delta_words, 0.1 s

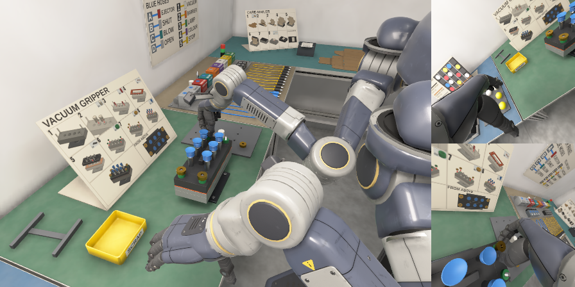R -24 470 747, 0 100 1, -42 -1 91, 21, tips 15 27 125, 23 63 126, 7 64 126, -10 40 66, -21 39 59. L -30 411 248, 0 100 0, 92 0 -40, 96, tips 15 12 123, 21 -106 124, 4 -106 125, -13 -107 122, -28 -104 102. Base. Camera 1411, 0 57 82, 100 0 0

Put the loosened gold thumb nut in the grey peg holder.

R right 1 down 1 ccw 12 close 3t500501499i500494500m500501499r500500500l500500500 B500500500
